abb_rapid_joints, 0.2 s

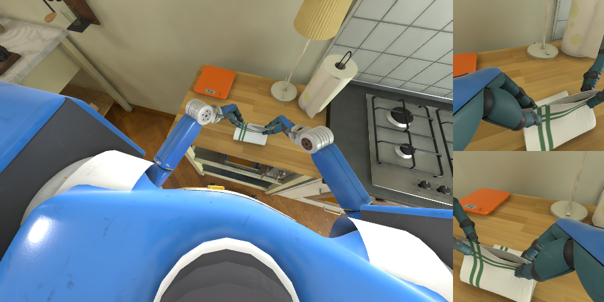R joints 5 36 -31 117 36 -52 56, 461 -64 88, -10 63 -77, 99 1 -12, 0, tips 15 35 126, 21 49 125, 4 50 127. L joints -3 14 -17 116 31 -65 36, 463 49 89, -9 -63 -77, -99 1 12, 0, tips 15 -37 126, 20 -52 126, 4 -51 127. Torso joints 803. Base. Head 15 69. Camera 106 15 667, 35 10 -93, 27 -96 0
T_ROB_R: MoveAbsJ [4.9,35.8,-31.2,116.7,35.6,-52.4,56.1], vmax, fine, tool0;
T_ROB_R: g_MoveTo 0.0;
T_ROB_R: Set_thumb [14.8,34.8,126.2];
T_ROB_R: Set_index [21.1,49.2,125.2];
T_ROB_R: Set_middle [3.8,49.8,126.6];
T_ROB_L: MoveAbsJ [-2.9,13.6,-17.1,115.8,30.7,-65.3,35.6], vmax, fine, tool0;
T_ROB_L: g_MoveTo 0.0;
T_ROB_L: Set_thumb [14.8,-37.0,125.6];
T_ROB_L: Set_index [20.3,-51.7,126.0];
T_ROB_L: Set_middle [4.4,-50.9,126.8];
Set_torso [802.9];
Set_base [0.0,0.0,0.0];
Set_head [15.5,68.8];

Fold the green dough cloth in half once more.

T_ROB_R: MoveAbsJ [12.2,35.1,-31.6,108.5,45.4,-58.8,56.1], vmax, fine, tool0;
T_ROB_R: Set_thumb [15.8,50.8,121.2];
T_ROB_R: Set_index [20.3,42.6,122.7];
T_ROB_R: Set_middle [4.6,45.4,123.8];
T_ROB_L: MoveAbsJ [4.7,12.7,-15.5,107.7,33.9,-73.4,38.9], vmax, fine, tool0;
T_ROB_L: Set_thumb [16.1,-56.0,118.9];
T_ROB_L: Set_index [19.7,-39.7,121.2];
T_ROB_L: Set_middle [4.8,-43.3,123.4];
Set_base [0.1,-0.1,0.0];
